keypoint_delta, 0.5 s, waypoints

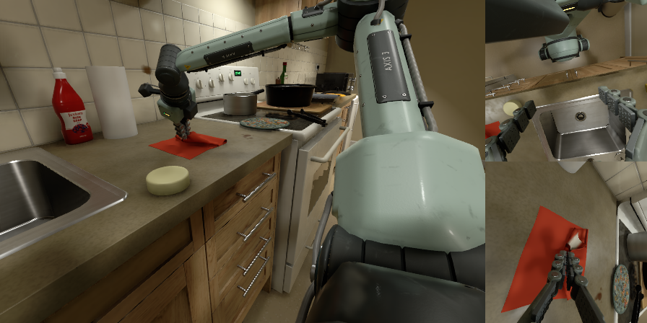R -177 164 612, -15 73 67, 47 -54 69, 2. L -218 -28 59, 0 100 0, -54 0 -84, 116. Camera 1119, 0 39 92, 100 0 0

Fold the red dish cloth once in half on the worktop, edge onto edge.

R473501481492507487489515482 L500500500
